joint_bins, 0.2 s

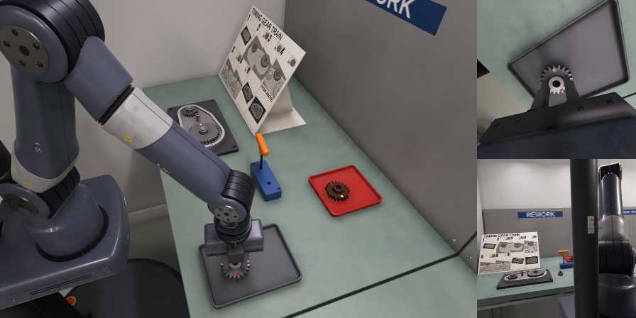R joints 32 35 100 0 46 -109, 400 -211 32, 0 0 -100, 97 -23 0, 29. Torso joints 491. Base. Camera 309 -533 664, 22 68 -69, 95 -33 -2

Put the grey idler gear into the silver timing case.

129 122 128 130 134 129 0 128 128 128 128
